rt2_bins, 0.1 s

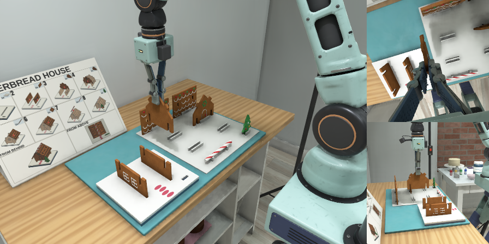R 528 69 217, 1 0 -100, -3 -100 0, 6. Base. Camera -48 572 579, 59 -63 -51, -74 -68 -2

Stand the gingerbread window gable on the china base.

0 127 133 128 128 128 142 255 128 128 128
